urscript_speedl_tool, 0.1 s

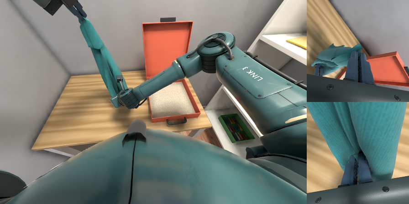R -186 428 361, -48 64 59, 77 0 63, 5. L -218 83 393, -9 71 69, 68 -47 57, 3. Base. Camera 533, 0 80 60, 100 0 0

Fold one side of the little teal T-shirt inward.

speedl(in_tool([0.000, 0.000, 0.000, 0.00, 0.00, 0.00]), a=5) # right
rq_move(214) # right
speedl(in_tool([0.000, 0.000, 0.000, 0.00, 0.00, 0.00]), a=5) # left
rq_move(255) # left
set_base([0.000, 0.000, 0.00])
